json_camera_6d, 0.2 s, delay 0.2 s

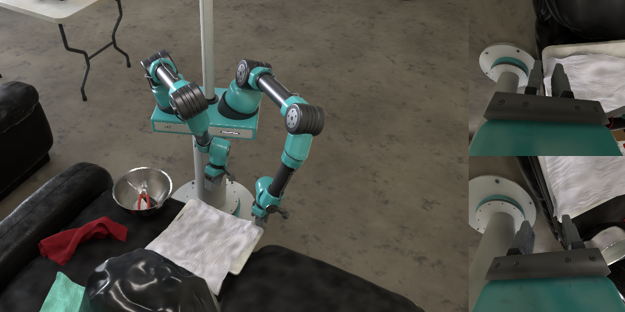R -96 130 1970, -20 86 48, -57 30 -77, 50. L 116 279 1882, -7 77 63, -64 45 -62, 21. Camera 2057, 1 -73 -69
{"right": {"position": [-0.096, 0.130, 1.970], "rotation": [0.799, 0.421, -0.430, -0.569, 0.296, -0.767], "gripper": 0.050}, "left": {"position": [0.116, 0.279, 1.882], "rotation": [0.762, 0.453, -0.463, -0.644, 0.449, -0.620], "gripper": 0.021}}

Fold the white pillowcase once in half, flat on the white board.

{"right": {"position": [-0.097, 0.129, 1.970], "rotation": [0.799, 0.421, -0.430, -0.569, 0.296, -0.767], "gripper": 0.050}, "left": {"position": [0.100, 0.299, 1.891], "rotation": [0.797, 0.423, -0.432, -0.600, 0.470, -0.648], "gripper": 0.021}}
